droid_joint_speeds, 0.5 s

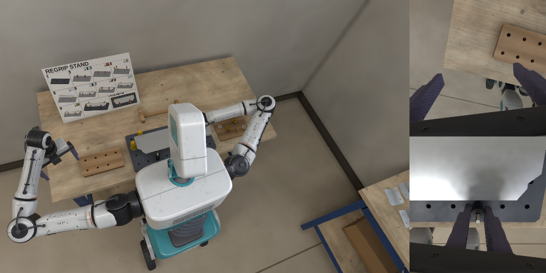R joints 110 53 -116 136 -89 75 -89, 313 -195 36, 0 0 -100, -19 -98 0, 23. L joints 59 80 -33 113 96 -115 52, 354 422 169, 1 0 -100, 35 -94 0, 128. Torso joints 356. Base. Camera -234 197 1328, 39 -32 -87, -40 -90 15

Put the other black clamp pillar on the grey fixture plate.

[0.00, 0.00, 0.00, 0.00, 0.00, 0.00, 0.00, 0.70, 0.00, 0.00, 0.00, 0.00, 0.00, 0.00, 0.00, 0.00, 0.000, 0.000, 0.000, 0.000]
